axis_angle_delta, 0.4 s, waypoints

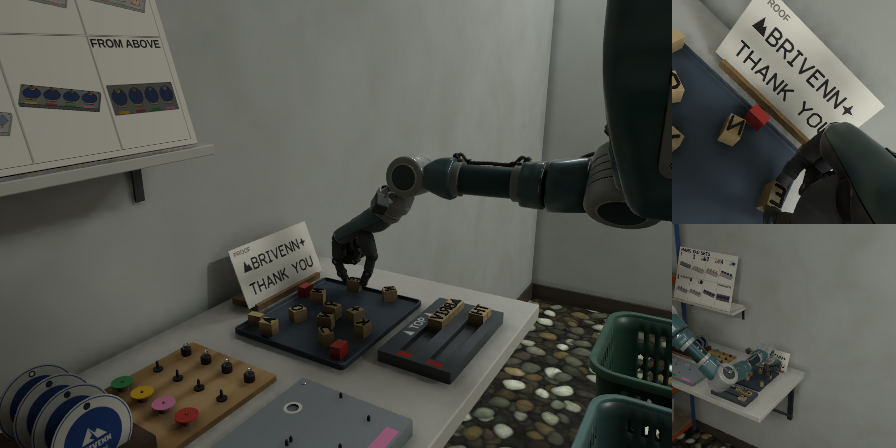R 530 -424 31, 0 0 -100, 100 6 0, 9, tips 15 29 124, 16 63 126, 7 43 71, -10 40 63, -21 39 57. Base. Camera 87 390 412, 49 -83 -29, -87 -50 -3

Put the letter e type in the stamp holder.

position: -0.1 0.1 0.4; gripper: 0.0; thumb: 0.1 1.2 -0.3; index: 0.1 -1.0 -0.3; middle: 0.0 0.0 -0.5; ring: 0.0 0.1 -0.5; little: 0.0 0.1 -0.4
base: 0.0 0.0 0.0
